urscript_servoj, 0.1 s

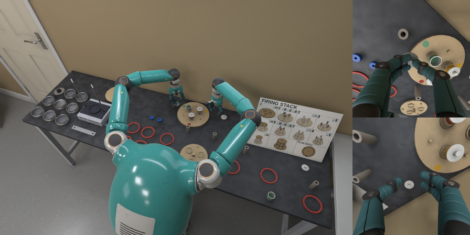R joints 129 54 -92 78 106 -85 -4, 602 -141 106, 0 -2 -100, 59 81 -2, 36, tips 0 -27 145, 12 26 147, -12 26 147. L joints 134 54 -101 80 -67 77 -10, 601 123 105, 2 -4 -100, 50 -87 4, 2, tips 0 11 145, 12 -8 147, -12 -8 147. Torso joints 340. Base. Camera -323 -292 1200, 57 26 -78, 37 -93 -5
servoj([2.2529, 0.9492, -1.6055, 1.3695, 1.8500, -1.4832, -0.0680]) # right
rq_move(182) # right
set_thumb([0.000, -0.027, 0.145]) # right
set_index([0.012, 0.026, 0.147]) # right
set_middle([-0.012, 0.026, 0.147]) # right
servoj([2.3442, 0.9382, -1.7589, 1.3909, -1.1775, 1.3424, -0.1813]) # left
rq_move(251) # left
set_thumb([0.000, 0.011, 0.145]) # left
set_index([0.012, -0.008, 0.147]) # left
set_middle([-0.012, -0.008, 0.147]) # left
set_torso([0.340])
set_base([0.000, 0.000, 0.0000])

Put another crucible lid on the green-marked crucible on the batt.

servoj([2.2331, 1.0999, -1.6083, 1.4731, 1.8475, -1.4736, -0.1191]) # right
rq_move(181) # right
servoj([2.3528, 0.7916, -1.7612, 1.2409, -1.1457, 1.3546, -0.1839]) # left
rq_move(255) # left
set_thumb([0.000, 0.009, 0.145]) # left
set_index([0.012, -0.006, 0.146]) # left
set_middle([-0.012, -0.006, 0.146]) # left
set_base([0.000, 0.000, 0.0001])
